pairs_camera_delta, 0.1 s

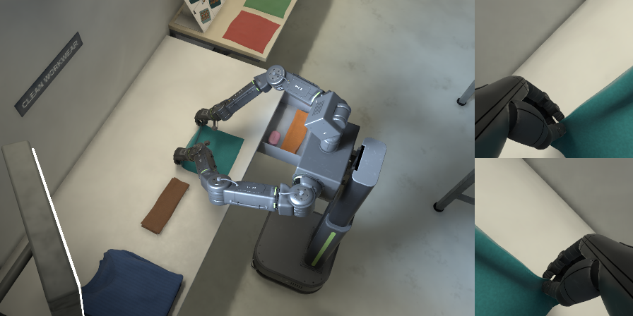R -180 -167 2141, -14 44 89, -91 -41 6, 0, tips 13 35 103, 18 47 106, 3 47 105, -11 42 102, -23 43 92. L -261 4 2042, -14 44 89, 91 41 -6, 0, tips 13 -35 103, 18 -48 105, 4 -46 104, -11 -42 102, -24 -43 92. Base. Camera 2641, 3 -49 -87

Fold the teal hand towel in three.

R: position x=+20 y=+1 z=-14 rotation rx=+1.0 ry=-2.2 rz=+1.2 thumb thumb_x=+2 thumb_y=+18 thumb_z=-8 index index_x=-1 index_y=-12 index_z=-4 middle middle_x=+0 middle_y=-4 middle_z=-2 ring ring_x=+0 ring_y=+1 ring_z=+0 little little_x=+0 little_y=+0 little_z=+0 | L: position x=+20 y=+3 z=-13 rotation rx=+1.1 ry=-2.2 rz=+1.3 thumb thumb_x=+2 thumb_y=-15 thumb_z=-7 index index_x=+0 index_y=+11 index_z=-4 middle middle_x=+0 middle_y=+3 middle_z=-1 ring ring_x=+0 ring_y=+0 ring_z=+0 | base forward=+0 left=+0 turn_left=+0.0
